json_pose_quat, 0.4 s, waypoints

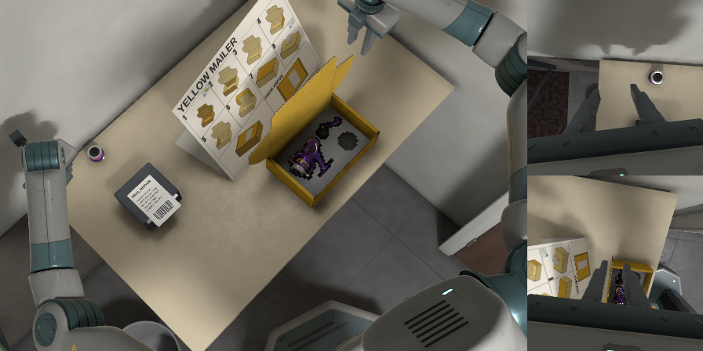R 708 -343 1077, -1 0 -100, -95 -32 1, 30. L 770 425 959, 22 13 -97, 52 -85 0, 60. Base. Camera 137 181 2368, 28 -13 -95, -45 -89 -1
{"right": {"position": [0.708, -0.343, 1.077], "rotation": [0.001, 0.813, -0.583, -0.005], "gripper": 0.030}, "left": {"position": [0.770, 0.425, 0.959], "rotation": [0.034, -0.954, -0.269, -0.126], "gripper": 0.060}, "base": [0.000, 0.000, 0.000]}

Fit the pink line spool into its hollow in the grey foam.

{"right": {"position": [0.753, -0.301, 1.077], "rotation": [0.000, 0.839, -0.544, 0.000]}, "left": {"position": [0.770, 0.426, 0.959]}, "base": [-0.011, 0.021, -0.071]}
